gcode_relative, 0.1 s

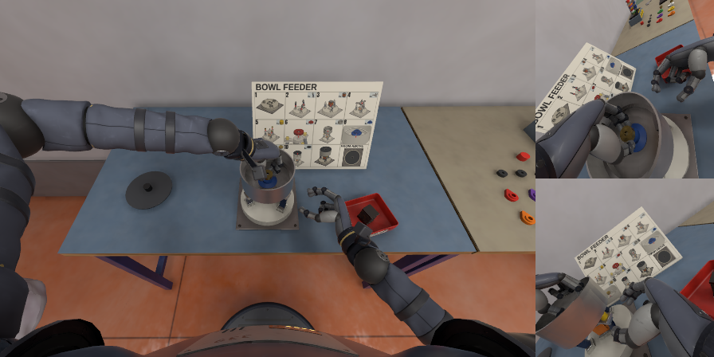R 435 -112 124, 47 82 -31, 87 -50 -1, 46, tips 15 17 124, 24 77 126, 6 77 125, -10 40 66, -21 39 59. L 500 3 164, 0 1 -100, -61 79 1, 21, tips 15 -29 124, 24 -65 125, 6 -64 124, -10 -41 60, -21 -40 54. Base. Head 0 55. Camera 123 1 680, 57 0 -82, 0 -100 0

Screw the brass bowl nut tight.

T1 G91 G1 X0.0 Y0.0 Z0.0 A0.0 B0.0 C0.0 S45.5
T2 G91 G1 X0.5 Y0.4 Z0.5 A0.1 B-0.1 C-6.1 S6.0
T2 M100 (ring) 0.0 -0.4 -1.3
